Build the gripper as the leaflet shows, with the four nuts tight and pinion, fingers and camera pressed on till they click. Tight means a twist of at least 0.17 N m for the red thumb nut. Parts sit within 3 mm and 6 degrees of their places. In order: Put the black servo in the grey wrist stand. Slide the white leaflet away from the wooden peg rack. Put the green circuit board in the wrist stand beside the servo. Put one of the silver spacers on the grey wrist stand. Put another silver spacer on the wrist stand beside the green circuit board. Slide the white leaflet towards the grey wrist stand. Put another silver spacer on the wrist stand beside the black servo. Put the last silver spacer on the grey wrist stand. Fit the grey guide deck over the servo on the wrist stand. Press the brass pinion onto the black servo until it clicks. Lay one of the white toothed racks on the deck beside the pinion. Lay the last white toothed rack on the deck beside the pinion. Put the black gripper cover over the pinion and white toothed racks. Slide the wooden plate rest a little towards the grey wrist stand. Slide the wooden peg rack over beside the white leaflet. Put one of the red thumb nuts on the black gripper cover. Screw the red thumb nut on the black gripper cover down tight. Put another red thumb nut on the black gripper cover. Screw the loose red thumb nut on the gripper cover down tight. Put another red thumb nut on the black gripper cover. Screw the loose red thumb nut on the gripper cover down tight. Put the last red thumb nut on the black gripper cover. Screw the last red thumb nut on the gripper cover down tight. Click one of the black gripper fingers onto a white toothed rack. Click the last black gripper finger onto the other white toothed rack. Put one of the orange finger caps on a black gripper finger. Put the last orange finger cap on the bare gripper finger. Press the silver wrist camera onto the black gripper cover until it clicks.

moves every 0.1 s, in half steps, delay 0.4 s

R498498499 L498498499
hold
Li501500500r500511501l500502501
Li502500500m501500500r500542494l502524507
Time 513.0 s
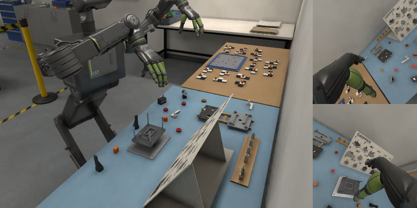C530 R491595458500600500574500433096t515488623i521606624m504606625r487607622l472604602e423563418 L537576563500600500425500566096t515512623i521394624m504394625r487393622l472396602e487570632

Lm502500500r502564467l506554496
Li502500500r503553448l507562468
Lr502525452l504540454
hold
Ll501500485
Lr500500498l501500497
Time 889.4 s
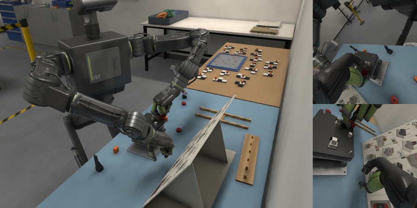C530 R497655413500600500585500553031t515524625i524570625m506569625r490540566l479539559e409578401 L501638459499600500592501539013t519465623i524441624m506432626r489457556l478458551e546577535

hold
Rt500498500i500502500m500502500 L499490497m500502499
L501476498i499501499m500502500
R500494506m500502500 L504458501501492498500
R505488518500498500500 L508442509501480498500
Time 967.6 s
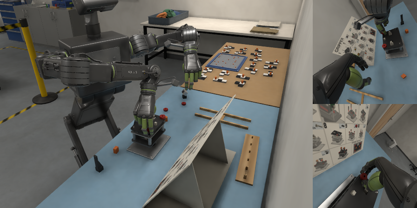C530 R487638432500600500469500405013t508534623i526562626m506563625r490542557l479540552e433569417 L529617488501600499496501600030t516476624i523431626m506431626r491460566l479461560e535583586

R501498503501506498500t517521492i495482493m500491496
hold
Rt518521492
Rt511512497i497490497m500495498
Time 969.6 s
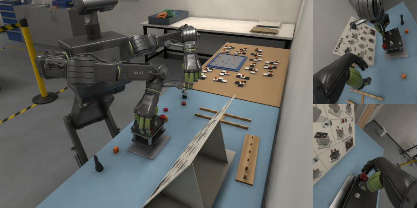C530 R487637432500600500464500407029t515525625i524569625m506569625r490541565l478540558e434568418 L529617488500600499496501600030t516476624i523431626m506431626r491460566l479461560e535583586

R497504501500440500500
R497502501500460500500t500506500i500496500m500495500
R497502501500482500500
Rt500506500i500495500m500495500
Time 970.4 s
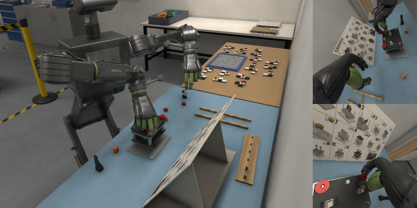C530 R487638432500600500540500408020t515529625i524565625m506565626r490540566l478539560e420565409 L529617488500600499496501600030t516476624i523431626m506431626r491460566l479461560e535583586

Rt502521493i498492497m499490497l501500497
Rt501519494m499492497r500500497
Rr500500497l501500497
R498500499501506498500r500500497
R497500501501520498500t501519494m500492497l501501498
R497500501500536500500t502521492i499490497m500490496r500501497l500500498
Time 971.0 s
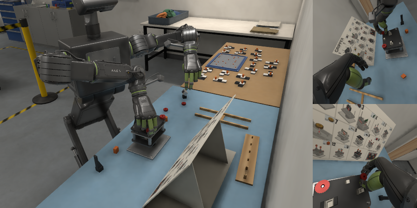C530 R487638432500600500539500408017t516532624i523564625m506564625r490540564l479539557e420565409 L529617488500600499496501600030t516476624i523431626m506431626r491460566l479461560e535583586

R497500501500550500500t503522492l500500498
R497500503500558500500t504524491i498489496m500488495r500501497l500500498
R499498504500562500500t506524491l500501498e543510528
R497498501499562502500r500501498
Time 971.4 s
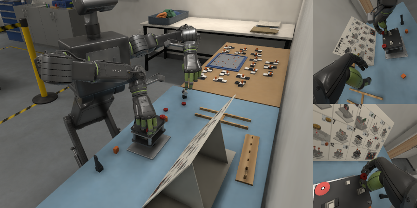C530 R487638432501600500530500404016t514532624i524563625m506564625r490540561l479539555e423566411 L529617488501600499496501600030t516476624i523431626m506431626r491460566l479461560e535583586

R497498503499562502500t511523492m499486495l500501499e537508528
R497498503500558500500
R499498502501546498500t514522492i497488496m500486494r500501499l500501499e521524513
R501498503501530498500
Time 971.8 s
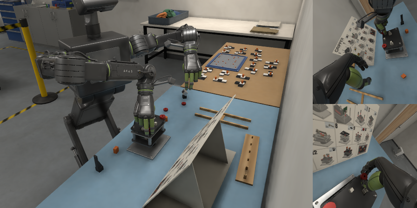C530 R487638432501600500486500401015t508533623i524562625m506565625r490541558l479540552e432569416 L529617488500600499496501600030t516476624i523431626m506431626r491460566l479461560e535583586

R502498501500514500500t515522492i497486495m500489495r500502499e508518502
hold
Rt516522492i497485495m499491497
hold
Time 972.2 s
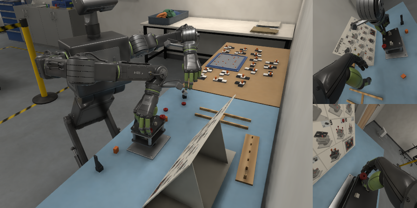C530 R487638433500600500450500413013t508535623i524564625m506562625r490542556l478541551e436572419 L529617488501600499496501600030t516476624i523431626m506431626r491460566l479461560e535583586

hold
hold
Rt517522491i498483494m500493496r499500500
hold
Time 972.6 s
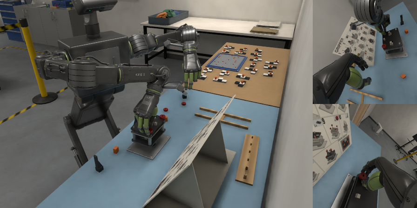C530 R486638433499600500447499415012t509535623i523565625m505560624r490543556l478541551e436574419 L529617488501600499496501600030t516476624i523431626m506431626r491460566l479461560e535583586

hold
hold
Rt517522491i497482494m500495498
R507498498 L501500498
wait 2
L501498498
hold
Rt513517494i497485495m500496499
Rt506507498i499494498m500498499
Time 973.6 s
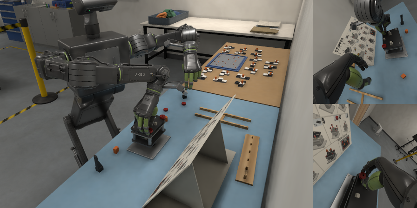C530 R486638433499600500447499415012t511536623i524566626m505560624r490543556l478541551e437574419 L529617488501600499496501600030t516476624i523431626m506431626r491460566l479461560e535583586

Rt500499500i500501500m500501500
Rt500497500i500503500m500503500
Rt501495500i500505500m500504500
Rt504491501i500505500m501507500r500499502l501498502
R501498498501500498500t506490501i500503500m501507500r500498506l501498505
Rt506490501i500498500m502506501r500499504l500499504
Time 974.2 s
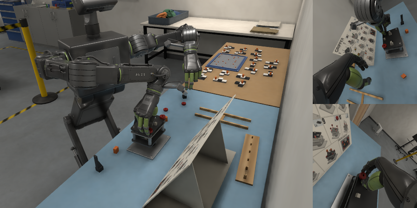C530 R487638433499600500447499415016t509534623i524568626m505562624r490543556l478541551e437574419 L529617488501600499496501600030t516476624i523431626m506431626r491460566l479461560e535583586

Rt506492501m501502501r501498504l500499503
R497488501m500499501r501498504l500501503e502504501
R497474501e500500500
R497464501t499503500r500500502l500501503
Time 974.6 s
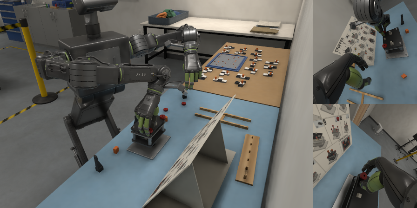C530 R487638433500600500447500415031t514525624i524572626m506570625r490541560l479539555e437574419 L529617488500600499496501600030t516476624i523431626m506431626r491460566l479461560e535583586

R496458501t497504500r499501502l501499503
R496462501499500502500t497504500
R494468500l500499501e501474509
R494478500r500500501e500472508
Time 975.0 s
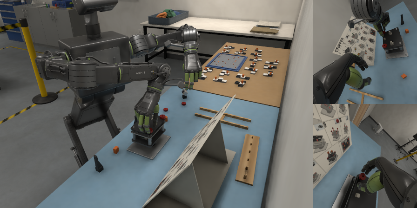C530 R487634433500600500447500415034t518520625i524569626m506569626r491539564l478540558e436573419 L529617488500600499496501600030t516476624i523431626m506431626r491460566l479461560e535583586

R494484500t500501500e498476506
hold
R494496500l501500500
hold
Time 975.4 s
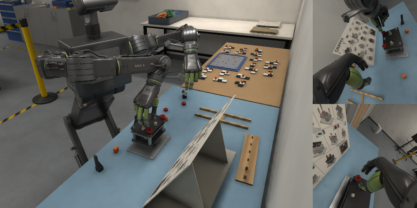C530 R487627433499600500447499415030t515524625i524569626m506569626r490540566l478539560e435567420 L529617488500600499496501600030t516476624i523431626m506431626r491460566l479461560e535583586

hold
R497500501
hold
hold
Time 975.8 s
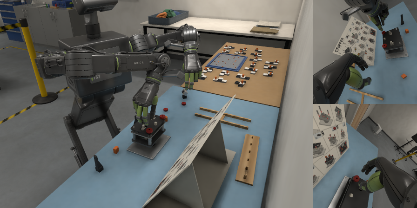C530 R486626433499600500447499415029t515525625i524569626m506569626r490540566l479539560e435566420 L529617488500600499496501600030t516476624i523431626m506431626r491460566l479461560e535583586

hold
B499499503
B493495514
B485489530
R491494503 B478483545
B473478557
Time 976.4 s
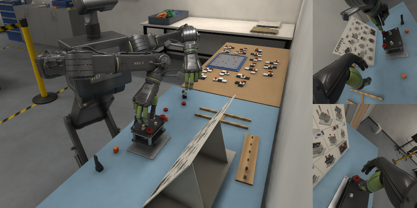C530 R486626433499600500447499415029t515525625i524569626m506569626r490540566l479539560e435566420 L529617488500600499496501600030t516476624i523431626m506431626r491460566l479461560e535583586

B469475564
B467473567
B469474566
B472477560
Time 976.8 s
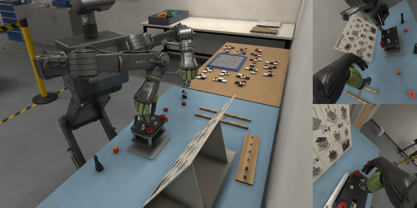C530 R486626443499600500456499410029t515525625i524569626m506569626r490540566l479539560e436566425 L523617502500600499486501599030t516476624i523431626m506431626r491460566l479461560e514583603

B476481550
B482486537
B490492521
hold
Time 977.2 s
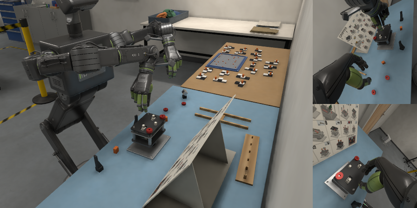C530 R481626461499600500475499403029t515525625i524569626m506569626r490540566l479539560e437566433 L506616526501600499466501594030t516476624i523431626m506431626r491460566l479461560e478582623

hold
hold
hold
hold
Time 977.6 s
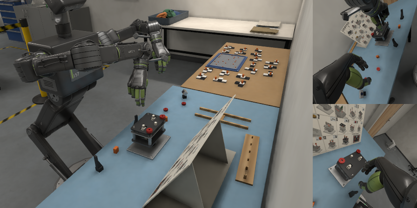C530 R478626469500600499485499401029t515525625i524569626m506569626r490540566l479539560e437566437 L496616536501600499457501590030t516476624i523431626m506431626r491460566l479461560e463583629

hold
hold
hold
R514496494500494500500 L515494498500498500500t499503500i500498500m500497500
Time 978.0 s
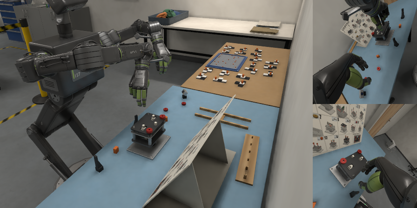C530 R479626468499600499484499401029t515525625i524569626m506569626r490540566l479539560e437566436 L497617536501600499457501591030t516476624i523431626m506431626r491460566l479461560e464583628

R528492490500484500500 L532492499500496500500
R538490485500470500500e494474506 L551500497500492500500
R544492480500458500500e489468501 L568514498500486500500t500501500
R545490478501450498500e487480488 L574538498500480500500
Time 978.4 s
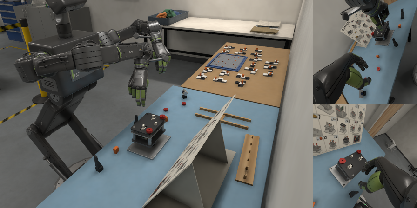C530 R479626468499600500485499401029t515525625i524569626m506569626r490540566l479539560e437566436 L497617536501600499457501590030t516476624i523431626m506431626r491460566l479461560e465582628

R543494478501444498500e485492474 L570562499501476498500
R539498477501440498500e484502465 L559580498501476498500
R535500475500440500500e482512459 L551586499501478498500
R533502475502440501500e478514455 L542586499499478497500
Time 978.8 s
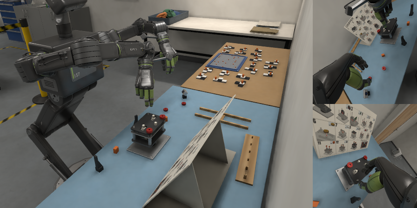C530 R489625465499600499511499401029t515525625i524569626m506569626r490540566l479539560e435561436 L511619536500600499450501587035t515478624i523429626m506428626r491460566l479461560e469580625

R532506472503440499500 L534582498499478497500
R527510467501442498500 L523572499500482500500
R525516462501442498500 L517558499500486500500
R519522460503440499500 L513542500499490497500
